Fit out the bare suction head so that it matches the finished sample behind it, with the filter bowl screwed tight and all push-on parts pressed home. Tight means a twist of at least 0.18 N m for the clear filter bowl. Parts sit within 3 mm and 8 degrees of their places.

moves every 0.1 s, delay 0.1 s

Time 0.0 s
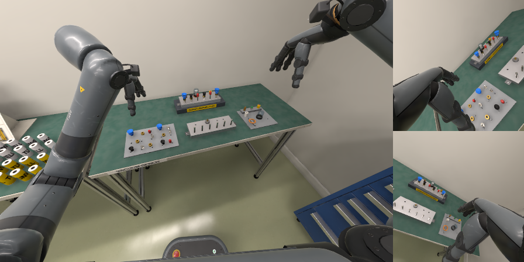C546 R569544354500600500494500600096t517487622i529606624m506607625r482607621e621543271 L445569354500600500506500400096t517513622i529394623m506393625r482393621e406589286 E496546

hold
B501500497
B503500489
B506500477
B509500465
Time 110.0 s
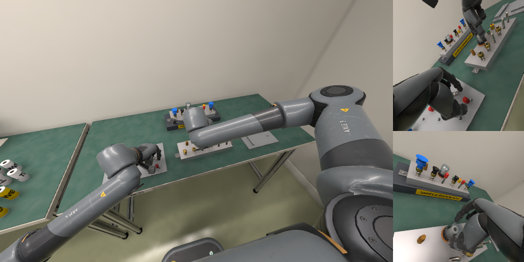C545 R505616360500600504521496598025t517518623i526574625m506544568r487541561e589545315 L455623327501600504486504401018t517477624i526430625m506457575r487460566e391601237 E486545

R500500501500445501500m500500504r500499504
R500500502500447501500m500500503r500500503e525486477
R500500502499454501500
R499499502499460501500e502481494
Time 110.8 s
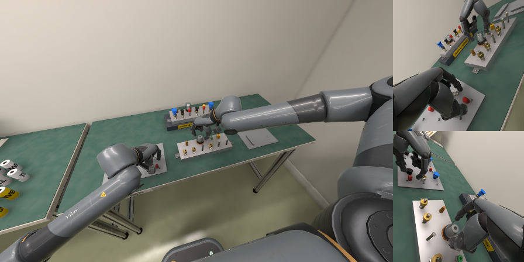C545 R505616361497600501411497546025t517518623i526575625m506543575r487541567e597533307 L455623327501600504486504401018t517477624i526430625m506457575r487460566e391602237 E486545

R498500500500472500500e495514508
R498500499500466499500e496533511
R499500499499460500500e490538515
R499500500499455500500
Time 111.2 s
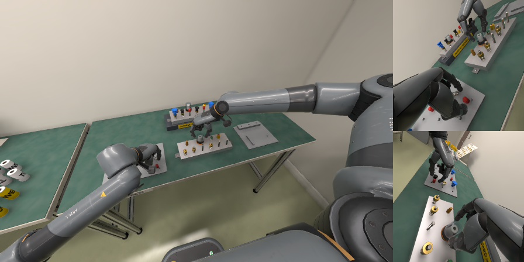C545 R504616361497600500400497502025t517518623i526575625m506543575r487541567e594543311 L455623327501600504486504401018t517477624i526430625m506457575r487460566e391601237 E486545

R498500499499450500500
R497500498499446500500
R498500498500445499500
R499501498500450499500e454508518
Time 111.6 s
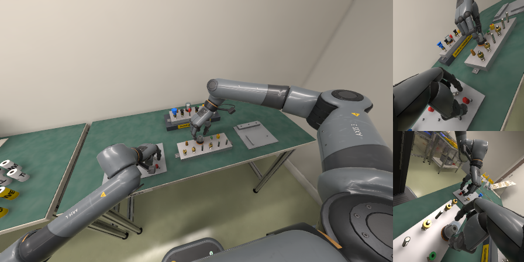C545 R503616360497600497425496434025t517518623i526575625m506543575r487541567e578552321 L455623327501600504486504401018t517477624i526430625m506457575r487460566e391602237 E486545

R500500498500457499500e458498514
R501500499500470498500
R501500500500486498500
R501500500
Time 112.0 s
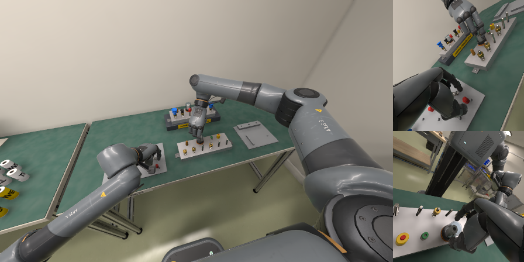C545 R503616360499600496470496405025t517518623i526575625m506543575r487541567e566552325 L455623327501600504486504401018t517477624i526430625m506457575r487460566e391601237 E486545

hold
hold
hold
R500500500500503500500t500503500i500496500
